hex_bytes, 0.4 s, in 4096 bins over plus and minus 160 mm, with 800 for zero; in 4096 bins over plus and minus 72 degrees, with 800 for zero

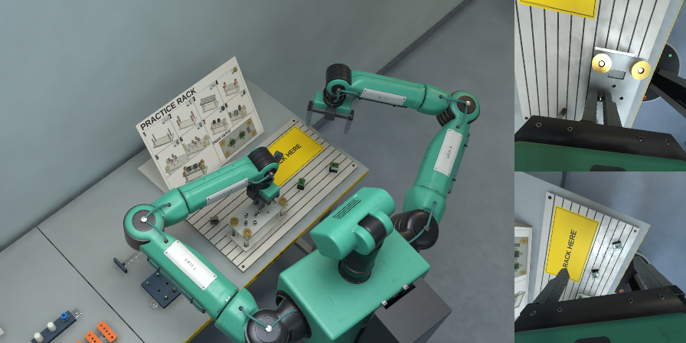R 283 1422 1173, -1 100 0, 97 1 -24, 110. L 72 1524 943, 0 100 -1, 72 -1 -69, 11. Base. Camera 1616, 4 82 57, 100 -4 0

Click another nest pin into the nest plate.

7FD8037FE8008008000007FF7F77FE7FE7FC801C45800800800
